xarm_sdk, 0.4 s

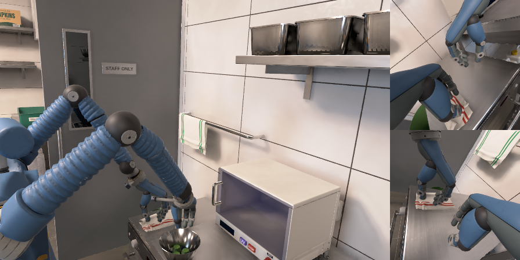R 699 -146 90, 3 4 -100, 64 76 5, 30, tips 26 47 198, 37 103 199, 7 103 199, -22 104 194. L 638 23 68, -4 1 -100, -95 31 4, 35, tips 26 -44 198, 37 -105 200, 7 -105 199, -22 -105 193. Camera 90 -1157 859, 54 81 -23, 84 -54 4
right.set_servo_cartesian([699.4, -145.6, 89.8, 176.9, -0.2, 139.9])
right.set_gripper_position(167)
right.move_thumb(26.4, 46.8, 198.1)
right.move_index(36.7, 102.7, 199.3)
right.move_middle(6.9, 103.1, 199.4)
right.move_ring(-22.2, 103.6, 193.6)
left.set_servo_cartesian([638.0, 22.5, 68.5, 177.7, -0.3, -108.3])
left.set_gripper_position(192)
left.move_thumb(26.0, -44.2, 198.1)
left.move_index(37.5, -105.0, 199.5)
left.move_middle(6.8, -104.6, 199.3)
left.move_ring(-22.1, -105.4, 193.3)

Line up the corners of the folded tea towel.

right.set_servo_cartesian([699.4, -145.7, 89.9, 176.8, -0.2, 139.9])
right.set_gripper_position(169)
right.move_thumb(26.6, 46.4, 197.6)
right.move_index(36.6, 102.8, 199.2)
right.move_middle(6.9, 103.3, 199.5)
left.set_servo_cartesian([631.0, 18.3, 58.2, 176.8, 0.3, -92.8])
left.set_gripper_position(193)
left.move_thumb(25.9, -44.5, 198.0)
left.move_index(37.5, -105.2, 200.1)
left.move_middle(6.8, -104.7, 199.3)
left.move_ring(-22.0, -104.7, 193.5)
